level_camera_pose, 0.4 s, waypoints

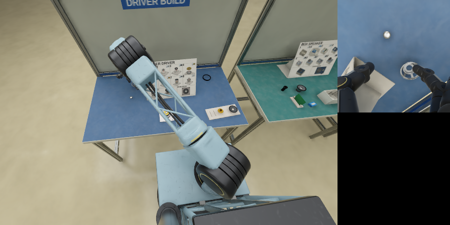R -294 812 775, 2 100 -2, -70 3 72, 85, tips 0 -55 176, 30 125 157, 0 53 178, -30 124 157. Base. Camera 916, 0 85 52, 100 0 0
R426703444502600498430503572085t500500500i500500500m500500500r500500500 B500500500

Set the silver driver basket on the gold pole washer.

R425706460501600500427501568086i500499500r500500501
